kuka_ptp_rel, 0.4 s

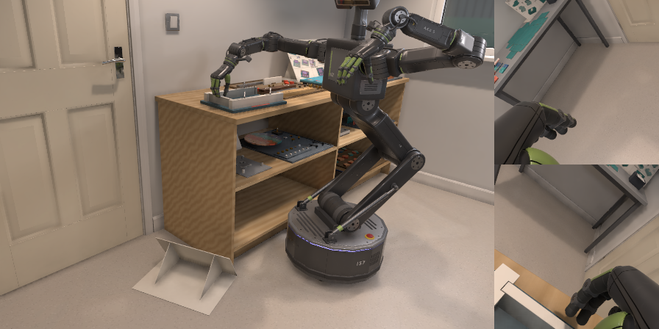R joints 99 51 -103 92 84 -47 18, 579 -220 890, 2 1 -100, 89 45 2, 26, tips 15 26 124, 23 67 126, 6 67 125, -10 40 66, -22 39 59. L joints 67 121 -38 125 110 -72 14, 283 432 1057, 0 0 -100, -100 0 0, 96, tips 15 12 123, 21 -106 124, 4 -106 125, -13 -107 122, -28 -104 102. Torso joints 324. Base. Camera 1008 1546 1254, -29 -88 -37, -96 29 3

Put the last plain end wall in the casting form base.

R: PTP_REL {A1 7.06, A2 7.39, A3 -1.55, A4 5.56, A5 -0.69, A6 -5.15, A7 5.42}
R: GRIP(26.0)
L: PTP_REL {A1 -0.09, A2 -0.08, A3 0.32, A4 -0.08, A5 0.07, A6 -0.20, A7 0.08}
SET_torso({t1 -0.9})
